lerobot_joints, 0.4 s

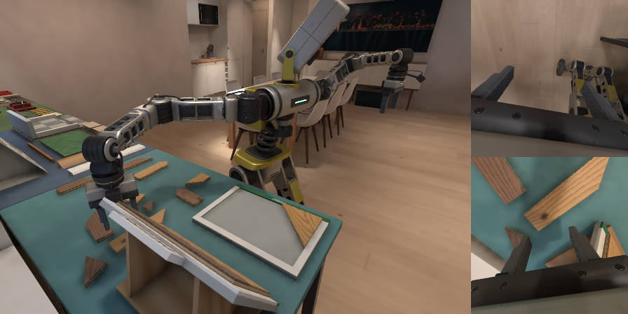R joints 88 127 -91 79 -87 87 144, 63 -697 96, 1 1 -100, 22 98 1, 62. L joints 21 109 -3 118 115 -98 26, 297 396 251, 0 0 -100, 0 -100 0, 110. Torso joints 379. Base. Camera 652 -800 531, -68 59 -44, 66 75 -1
{"right_j1.pos": 87.6, "right_j2.pos": 127.3, "right_j3.pos": -91.5, "right_j4.pos": 79.1, "right_j5.pos": -87.3, "right_j6.pos": 87.0, "right_j7.pos": 144.3, "right_grip.pos": 56, "left_j1.pos": 21.4, "left_j2.pos": 108.9, "left_j3.pos": -2.6, "left_j4.pos": 118.1, "left_j5.pos": 115.0, "left_j6.pos": -98.3, "left_j7.pos": 25.9, "left_grip.pos": 100, "t1.pos": 379.4, "forward.pos": 0.0, "left.pos": 0.0, "turn_left.pos": 0.0}

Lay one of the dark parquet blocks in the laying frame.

{"right_j1.pos": 91.7, "right_j2.pos": 108.1, "right_j3.pos": -99.7, "right_j4.pos": 43.5, "right_j5.pos": -84.2, "right_j6.pos": 84.1, "right_j7.pos": 128.2, "right_grip.pos": 56, "left_j1.pos": 21.5, "left_j2.pos": 108.8, "left_j3.pos": -2.7, "left_j4.pos": 118.1, "left_j5.pos": 115.0, "left_j6.pos": -98.3, "left_j7.pos": 25.9, "left_grip.pos": 100, "t1.pos": 379.7, "forward.pos": -0.1, "left.pos": 0.0, "turn_left.pos": 0.0}
